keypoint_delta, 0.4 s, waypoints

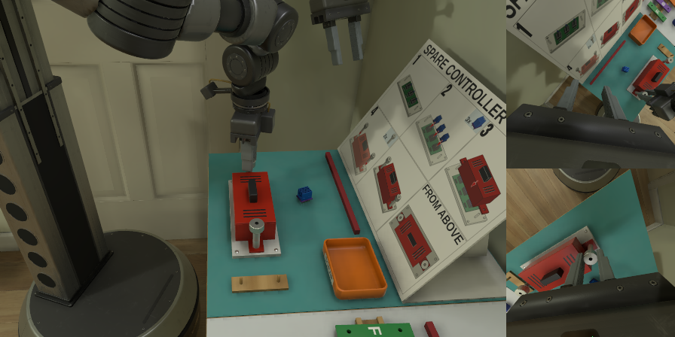R 0 485 673, 0 100 0, 21 0 98, 23. L 194 321 805, 22 90 -38, -86 0 -52, 44. Base. Camera 1354, 1 60 80, 100 -2 0

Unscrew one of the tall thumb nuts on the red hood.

R500501499517499525483499477 L499500499 B500500500
